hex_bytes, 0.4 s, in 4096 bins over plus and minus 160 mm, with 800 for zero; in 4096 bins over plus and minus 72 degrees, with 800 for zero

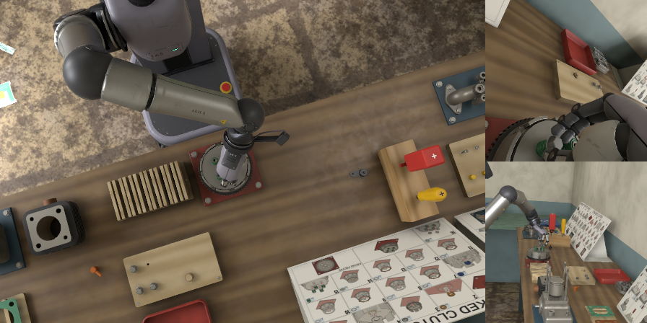R -18 1007 91, 0 100 1, -41 1 -91, 15, tips 13 25 105, 20 51 105, 5 54 105, -9 36 47. Base. Camera 1122, 0 99 11, 100 0 0

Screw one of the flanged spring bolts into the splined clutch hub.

7F57F77FE8058012ABCD87FF8038058008158008017F38028007F3834800800800
